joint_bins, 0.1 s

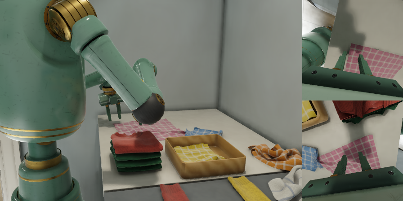R joints 33 29 -51 117 88 -131 45, 369 -129 883, 7 5 -100, -89 46 -4, 36. L joints 18 17 -43 115 66 -135 -8, 358 110 843, 15 1 -99, 95 -28 14, 36. Torso joints 380. Base. Camera -233 -977 1222, 58 78 -24, 81 -59 1

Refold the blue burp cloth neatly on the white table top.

131 125 134 118 127 130 126 83 128 128 128 128 127 129 127 83 129 128 128 128
